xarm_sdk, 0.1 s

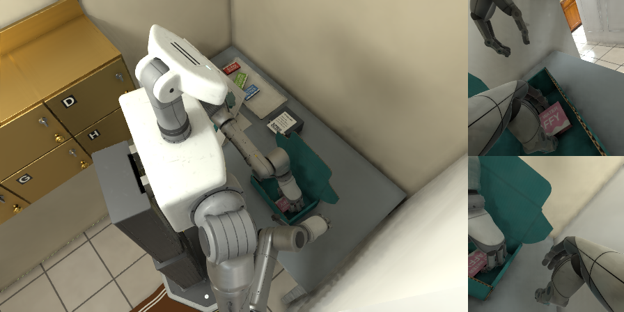R 385 -229 949, 14 1 -99, 99 8 14, 47, tips 13 19 134, 24 83 135, 6 83 135, -11 83 131. L 389 -69 819, 1 1 -100, -19 98 0, 53, tips 12 -13 134, 25 -82 136, 7 -83 136, -11 -83 131. Base. Camera 13 -419 2146, 18 43 -89, 91 -42 -2
right.set_servo_cartesian([384.6, -228.8, 949.1, 171.7, 0.0, 94.7])
right.set_gripper_position(389)
right.move_thumb(13.4, 19.0, 134.0)
right.move_index(24.5, 82.6, 135.2)
right.move_middle(6.3, 82.8, 135.0)
right.move_ring(-11.2, 83.1, 131.0)
left.set_servo_cartesian([388.7, -69.2, 819.2, 179.8, 0.8, -169.0])
left.set_gripper_position(438)
left.move_thumb(12.4, -13.0, 134.0)
left.move_index(24.9, -82.2, 135.6)
left.move_middle(6.8, -83.0, 135.7)
left.move_ring(-11.2, -83.1, 131.5)
base.move(0.0, 0.0, 0.0)

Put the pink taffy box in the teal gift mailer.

right.set_servo_cartesian([384.7, -228.8, 949.1, 171.7, 0.0, 94.7])
right.set_gripper_position(387)
right.move_thumb(13.4, 18.5, 133.9)
right.move_index(24.4, 82.9, 135.5)
right.move_ring(-11.3, 83.2, 131.0)
left.set_servo_cartesian([389.4, -69.2, 817.8, 179.6, 0.9, -169.0])
left.set_gripper_position(462)
left.move_thumb(12.4, -12.2, 134.0)
left.move_index(24.9, -85.2, 135.6)
left.move_middle(6.8, -85.0, 135.7)
left.move_ring(-11.2, -85.2, 131.5)
